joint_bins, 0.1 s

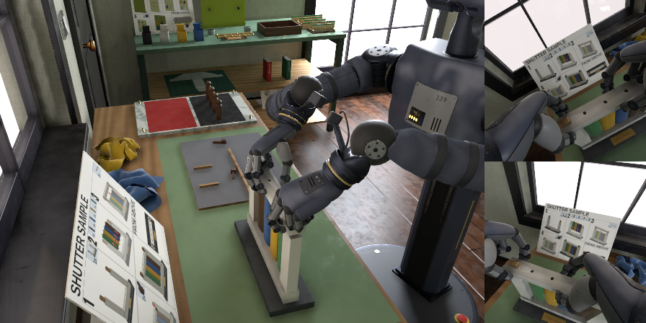R joints 71 17 -54 96 37 -89 86, 624 11 218, 15 46 -88, 96 -29 1, 28, tips 15 27 124, 24 70 125, 7 70 125, -10 43 56, -22 42 51. L joints 97 37 -86 81 85 -61 34, 661 125 219, -5 -20 -98, -96 28 -1, 28, tips 16 -23 124, 24 -67 125, 7 -67 125, -10 -42 56, -22 -42 51. Torso joints 580. Base. Camera 1043 583 718, -44 -73 -52, -86 52 0

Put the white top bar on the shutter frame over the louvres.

127 128 128 128 127 129 128 36 128 128 128 128 128 128 128 128 128 128 128 128 128 128 128 127 128 128 128 127 129 128 35 128 128 128 128 128 128 128 128 128 128 128 128 128 128 128 128 128 128 128
